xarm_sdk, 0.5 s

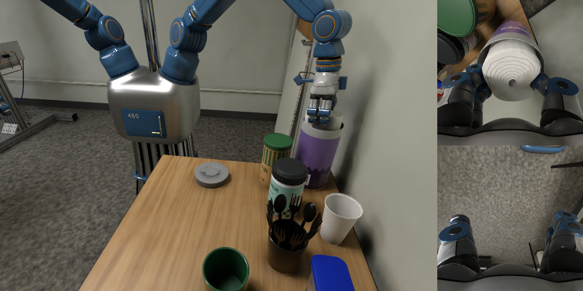R 514 -298 246, 0 0 -100, 0 100 0, 115, tips 0 -72 116, 15 70 117, -15 70 117. L 370 641 231, 14 12 -98, -86 50 -6, 47, tips 0 36 116, 14 -34 118, -14 -32 118. Camera 996 445 507, -83 -13 -54, -15 99 0
right.set_servo_cartesian([513.8, -298.3, 246.1, -180.0, -0.1, -180.0])
right.set_gripper_position(850)
right.move_thumb(0.0, -71.6, 115.8)
right.move_index(15.3, 70.4, 117.4)
right.move_middle(-15.3, 70.4, 117.4)
left.set_servo_cartesian([370.1, 640.8, 231.5, -176.6, 9.9, -119.5])
left.set_gripper_position(348)
left.move_thumb(0.0, 36.2, 116.2)
left.move_index(14.4, -34.3, 118.0)
left.move_middle(-14.1, -32.3, 117.6)

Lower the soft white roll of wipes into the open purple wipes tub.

right.set_servo_cartesian([513.8, -298.7, 246.0, -180.0, 0.0, -180.0])
left.set_servo_cartesian([370.1, 640.3, 260.6, -176.6, 9.9, -119.5])
left.set_gripper_position(795)
left.move_thumb(0.0, 67.6, 113.7)
left.move_index(15.3, -66.4, 115.4)
left.move_middle(-15.7, -64.6, 116.1)
